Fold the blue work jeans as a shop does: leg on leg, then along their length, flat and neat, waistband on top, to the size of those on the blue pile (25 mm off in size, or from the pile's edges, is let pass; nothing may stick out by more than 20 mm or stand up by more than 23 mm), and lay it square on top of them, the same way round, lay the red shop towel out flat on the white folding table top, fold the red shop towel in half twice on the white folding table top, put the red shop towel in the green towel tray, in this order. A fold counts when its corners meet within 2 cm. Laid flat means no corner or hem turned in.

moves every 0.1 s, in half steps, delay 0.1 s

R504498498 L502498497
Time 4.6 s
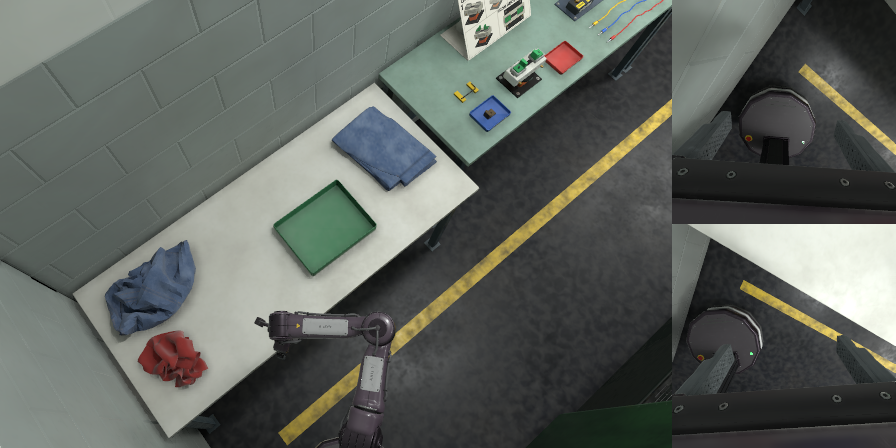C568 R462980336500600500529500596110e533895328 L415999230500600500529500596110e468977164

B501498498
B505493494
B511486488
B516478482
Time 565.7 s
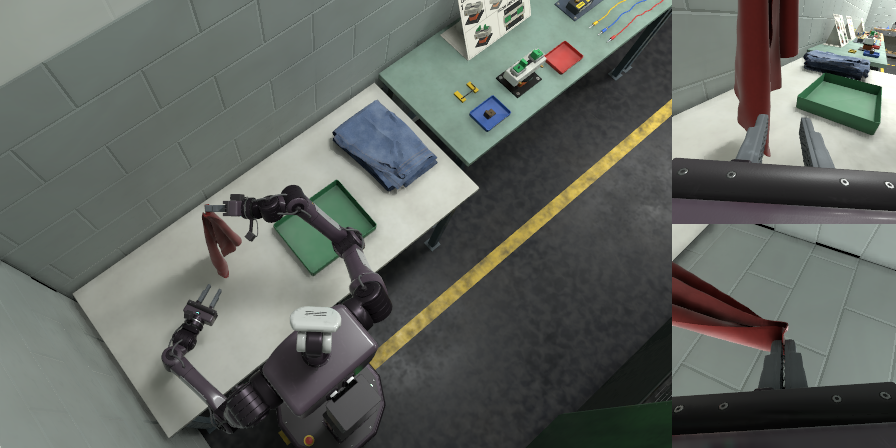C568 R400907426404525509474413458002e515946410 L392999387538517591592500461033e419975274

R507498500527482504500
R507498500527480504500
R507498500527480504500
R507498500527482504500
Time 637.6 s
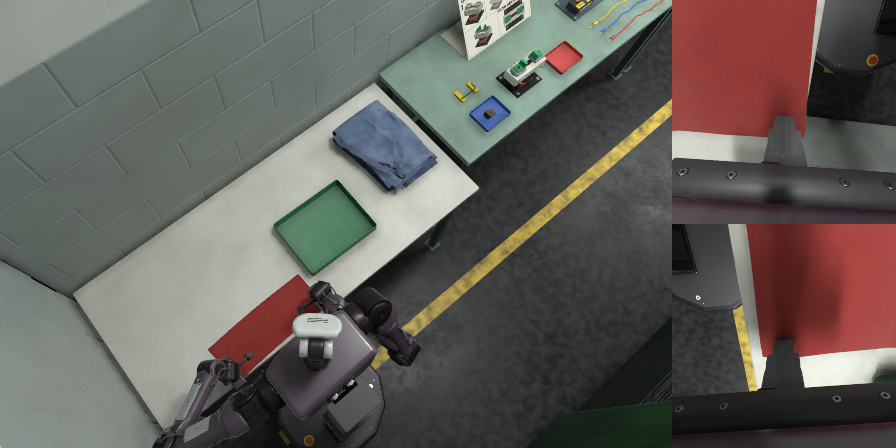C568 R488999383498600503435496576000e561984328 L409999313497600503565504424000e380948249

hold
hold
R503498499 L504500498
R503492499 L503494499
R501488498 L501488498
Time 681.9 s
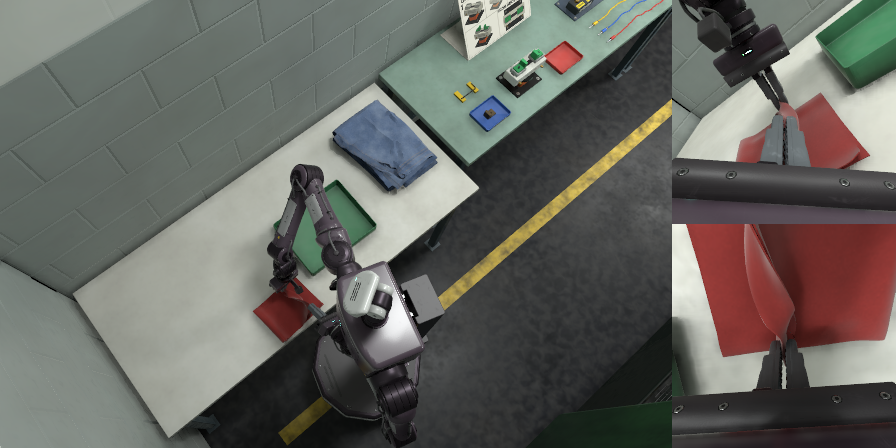C568 R451999396488598487431483430004e479923460 L479999377430517569560568543003e557991263

R509518511497502505500e500494500 L518522512488504511500e499504509
R509514508 L517522511488504511500
R507510504499500502500 L513522509489502512500
R503504502 L512518508488502514500
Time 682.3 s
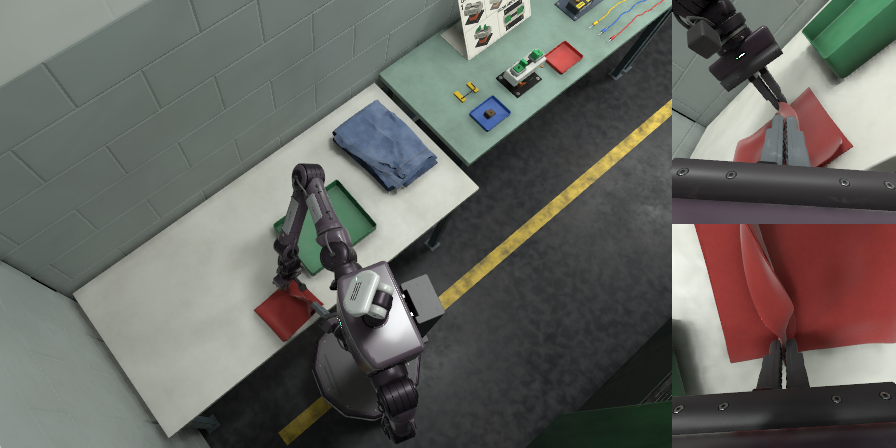C568 R453999399486598485431480430004e480922461 L482999380430517569554576535003e556992266

R505504503 L513516506487504513500
R505502503 L512516503487504513500
R504502501 L511516505485504514500
R502504501 L510516507485504514500
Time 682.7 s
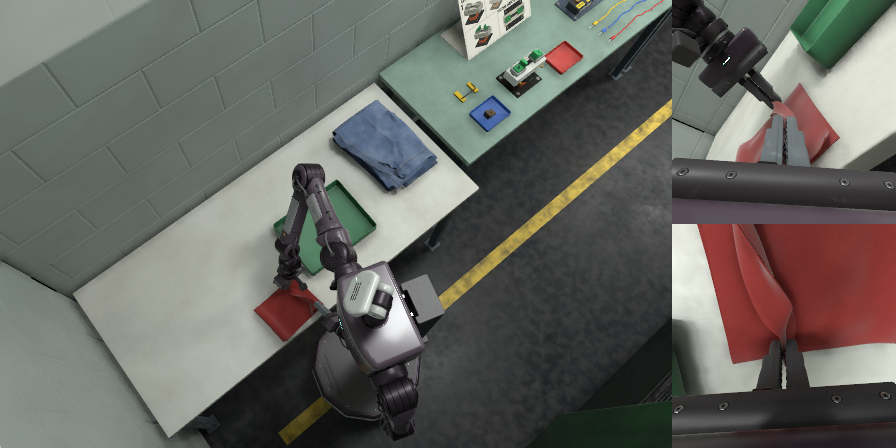C568 R453999399486598485431479430004e480922461 L484999381430517569547584526003e556993268

R502504501 L510518507484504516500
L510522507483504518500
R502502501 L513522506480504518500
L513520506482504516500
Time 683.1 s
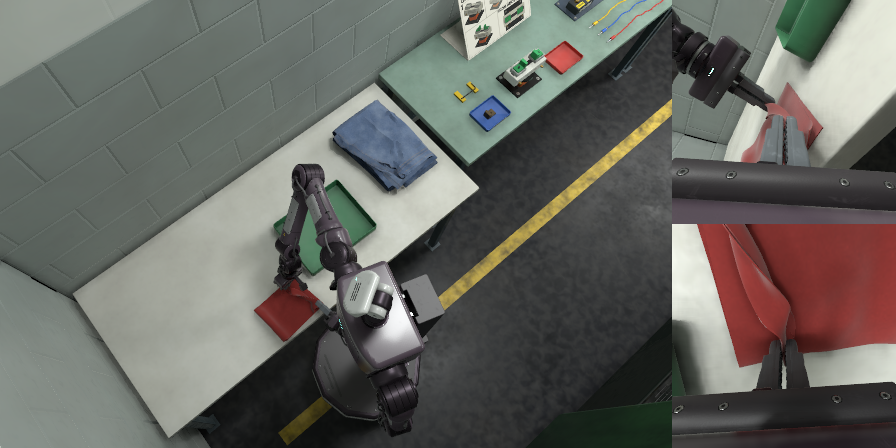C568 R454999400486598485431479430004e480922461 L485999383430517569536592514003e554993271

L509514504489504512500
hold
hold
hold
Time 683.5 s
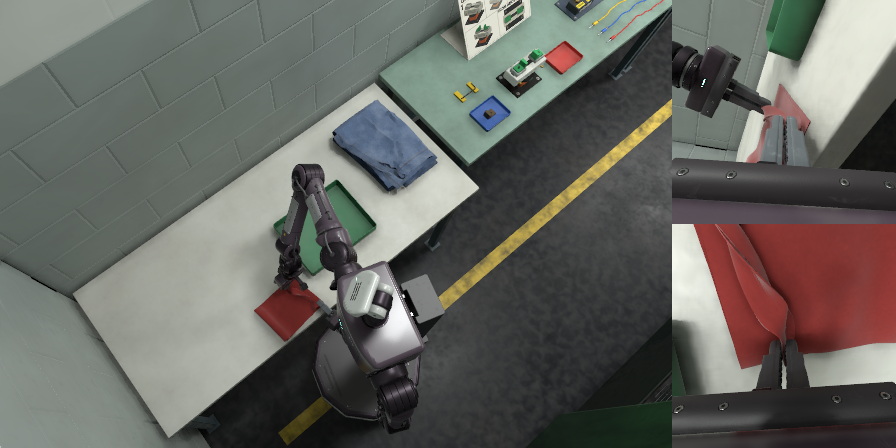C568 R454999400486598485431479430004e480922461 L486999384430517569529595507003e553994273

R496490495 L500490493507498490500e496500488
R491482492502500501500 L495480489514496483500
R491480492 L493476488517496482500
R493480493502498501500 L493476488518496484500
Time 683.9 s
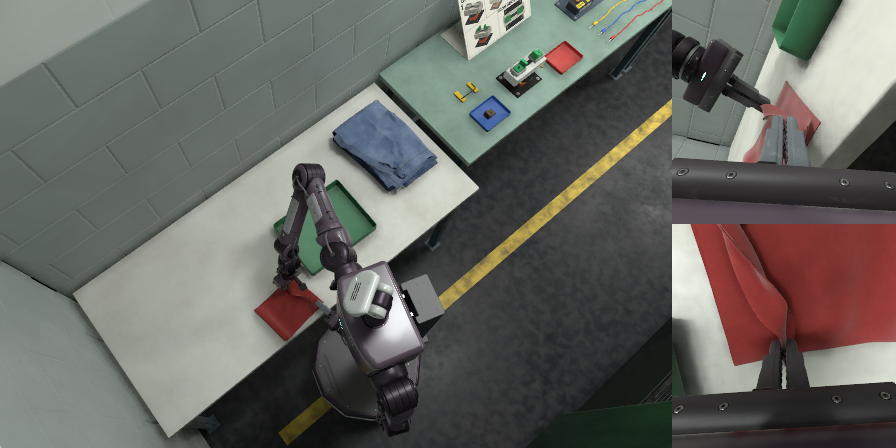C568 R453999399486598485432480430004e480922461 L485999383430518569537592514003e553994271

R493480493501498498500 L492476490520496482500
R492482490 L491474489520496482500
R492484490 L490472486517496482500
R495484494503500499500 L490470483516496484500
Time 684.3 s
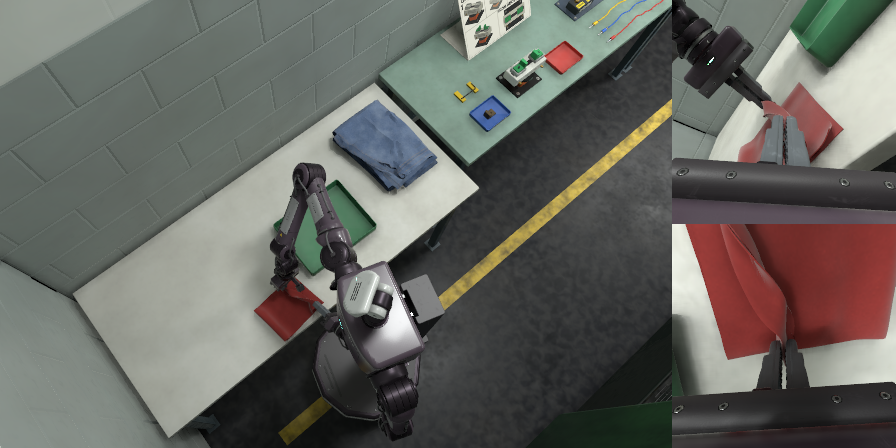C568 R451999397487598486432481429004e481922461 L482999381430518569548583527003e554993268

R493482493 L488468485517496485500
R494482491503500499500 L487468487517496485500
R494484491 L487468487515496486500
R493484493501500498500 L484468484515496486500
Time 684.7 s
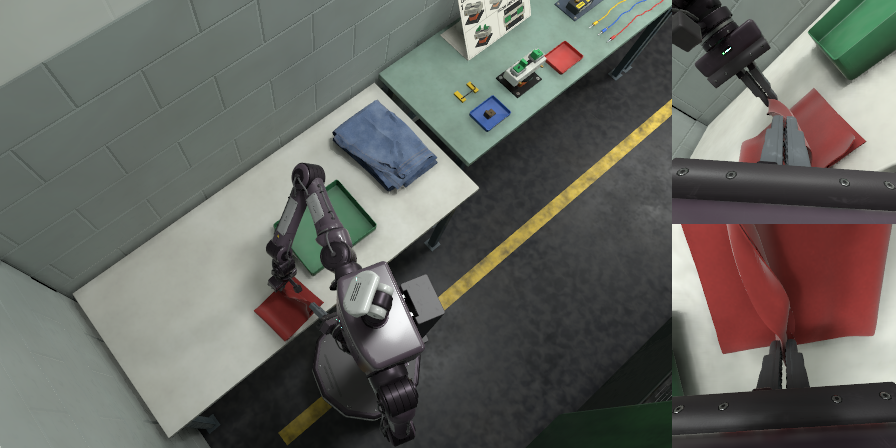C568 R449999396488598487432483429004e480922461 L479999378430518569557573539003e556992264

R496488495 L485472487517496485500
R498494499501500498500 L491482492515498486500
R504504505 L501494498505500496500
R508512510499500502500 L507506504496502507500
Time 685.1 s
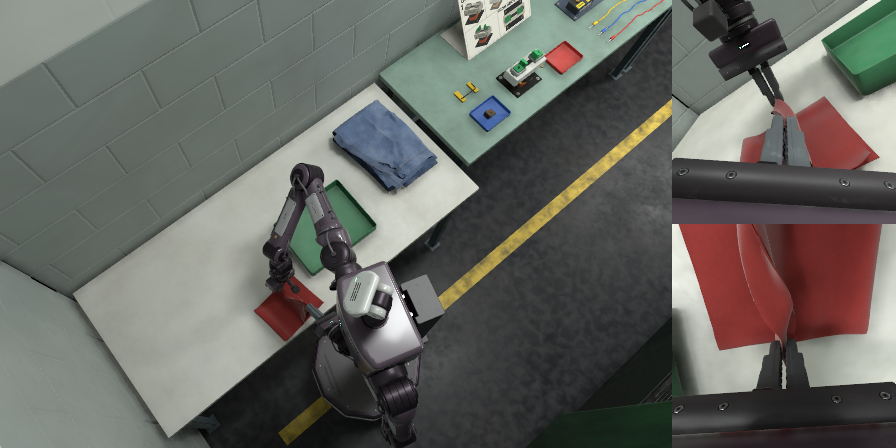C568 R448999395490599488432484428004e479922460 L476999376430517570562563547003e556991262

R511520512 L510516510490502510500
R513524513498500503500 L514522515488502511500
R514524512498500503500 L514524515488502511500
R510520510498502503500 L514524515488502514500
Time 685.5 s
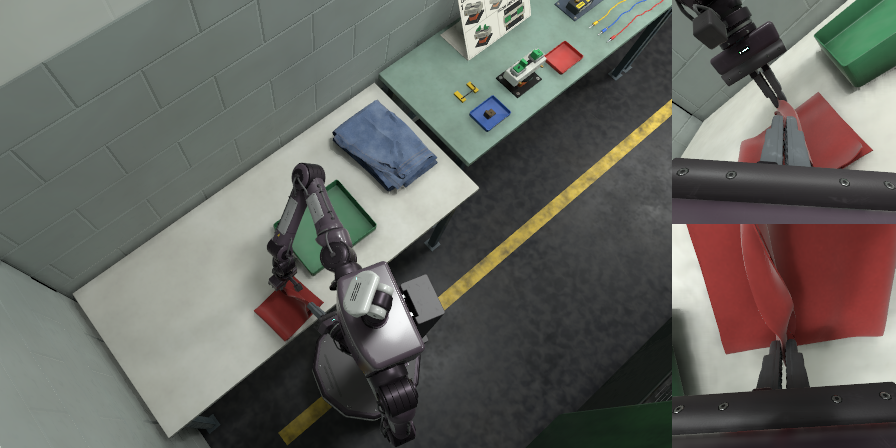C568 R450999398488598487432482429004e480922461 L478999378430518569558570541003e556992264

R509516508498502503500 L517524514488504514500
R507514507497500505500 L517522514487504513500
R508512506 L515520513485504514500
R507508504 L515520513485504514500
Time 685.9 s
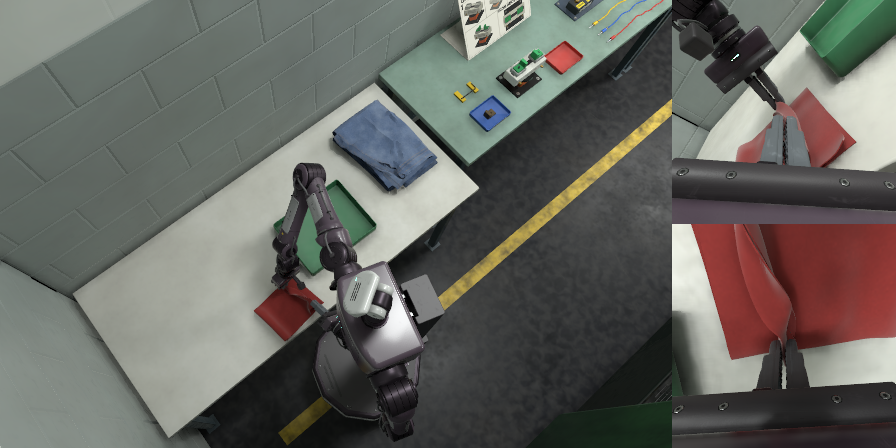C568 R452999400486598485432479429004e481921461 L481999382430517569552579532003e555993268

R505506503 L512518511484504516500
R504504501 L512518508484504516500
R503504499 L512518508484504516500
L512518508484504516500
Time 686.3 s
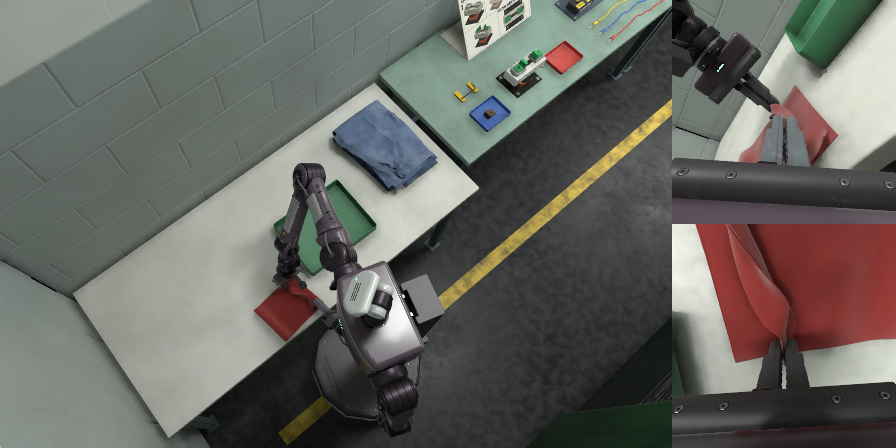C568 R452999401486598485433479429004e480922461 L484999385430517569541589519003e553994272

R501502498 L512520508484504516500
R501502498 L512518508485504514500
L509510504492502509500
hold
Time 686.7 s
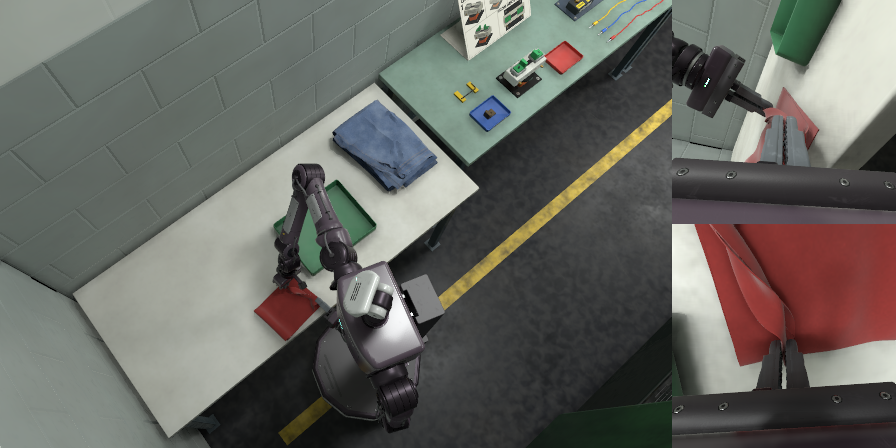C568 R452999401486598485433479429004e480922461 L485999386430517569532594509003e552994274

hold
hold
R500496500500500500518
R500494500500500500536
R499492497
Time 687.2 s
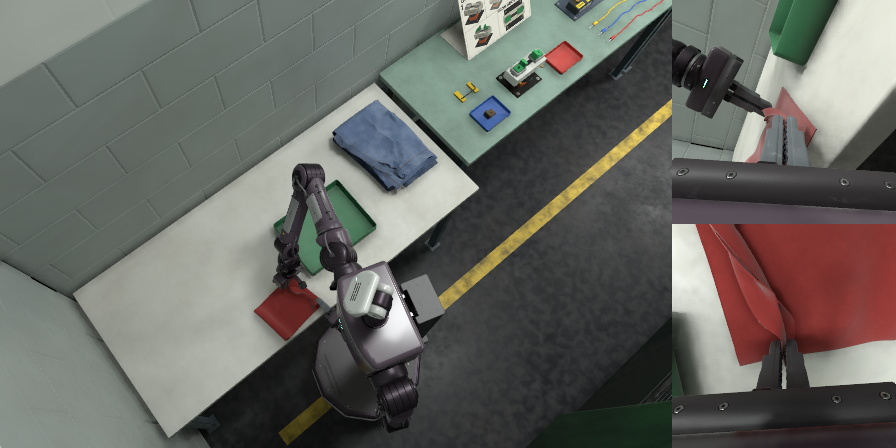C568 R452999401486598484433479429004e480922461 L485999386430517569532594509003e552994274

R501492496503500499540
R499490497504500498540
R499488497505500496532
R503486499
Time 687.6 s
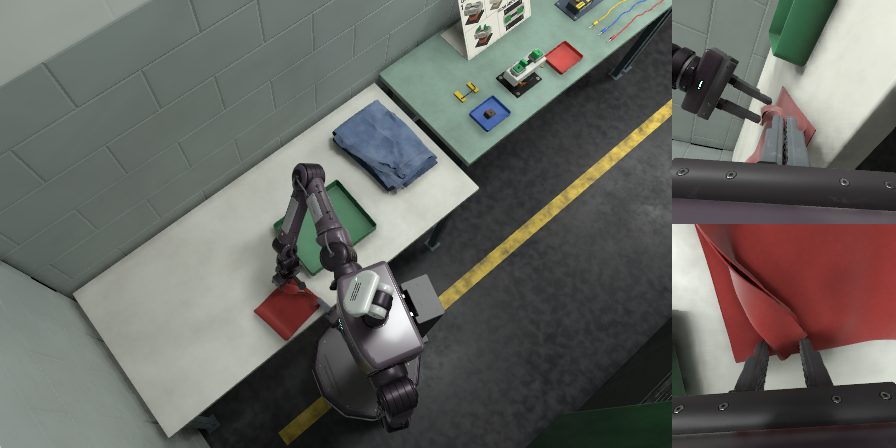C568 R452999400487598486432481429040e480922461 L486999386430517569532594509003e553994274

R503486499504500498500
R502484501504500498500
R503482499502500497500
R503482499503500495500
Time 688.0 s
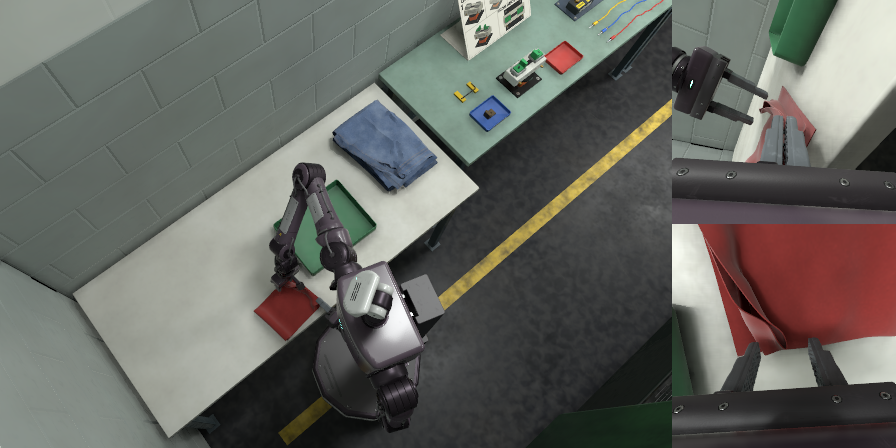C568 R452999401489599489432485428050e481921461 L486999386430517569532594509003e552994274

R501482498505500496500
R503480499505500496500
R504476501506500495500
R506472499506500495500
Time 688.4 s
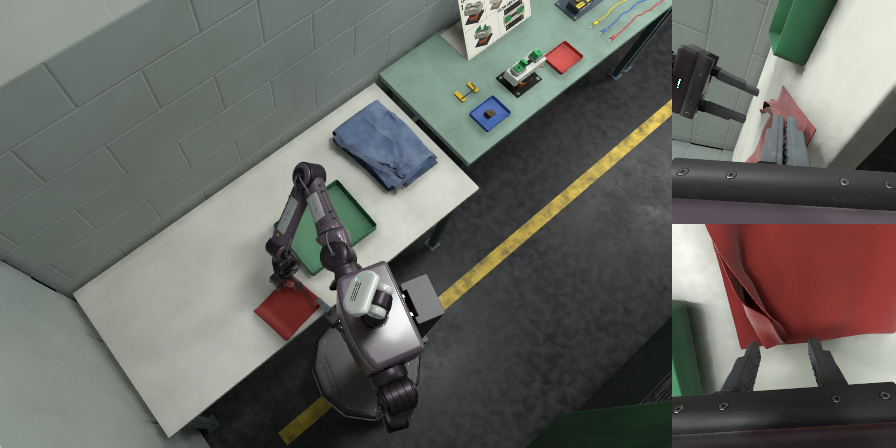C568 R452999401494600493431490428050e481921461 L485999386430517569532594509003e552994274

R503472499506500495500
R503484499
R503494499
hold
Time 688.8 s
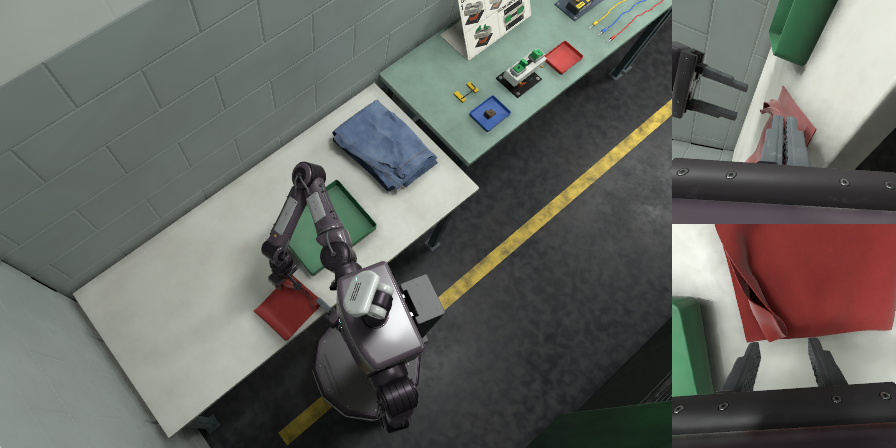C568 R452999401496600496431494428050e480921461 L485999386430517569532594509003e552994274

hold
R497506486504498498460
R492510473505494496460
R489510466505492496460
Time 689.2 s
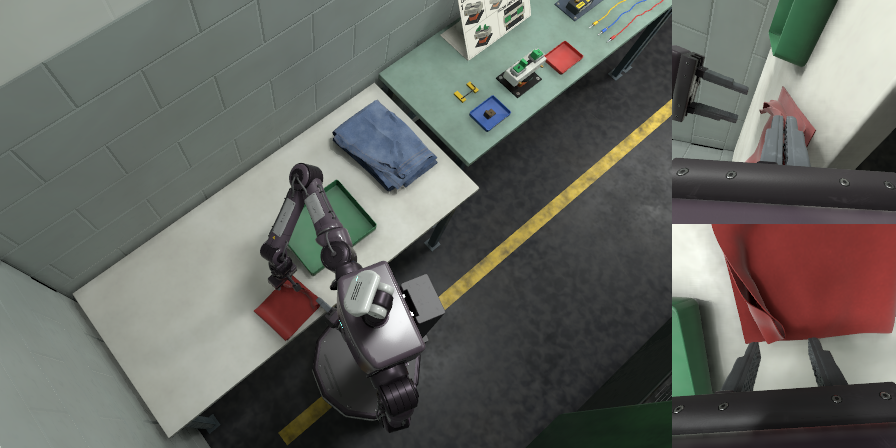C568 R452999399497600497432496427050e478922460 L486999386430517569532594509003e552994274

R490510469505494496500
R495514482504496498461
R500518493501496498500
R502520497500494500500
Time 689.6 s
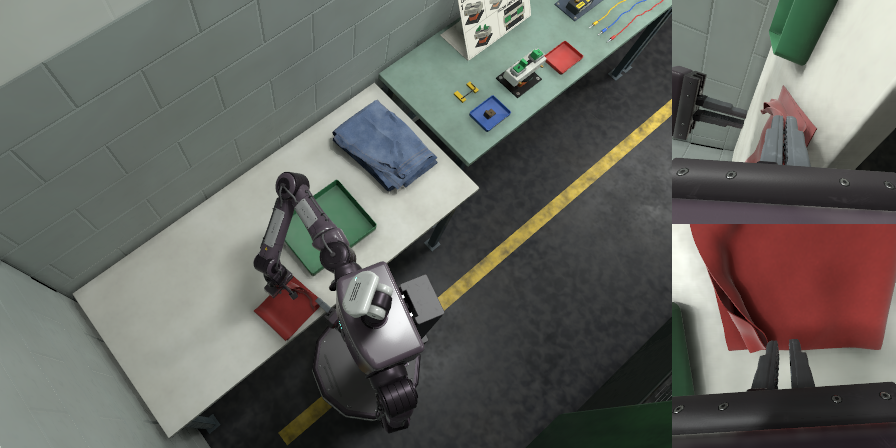C568 R450999394500600500435500424010e467926454 L485999386430517569532594510003e552994274

R501520496
R501518496500498500500
R503518499
R503518502
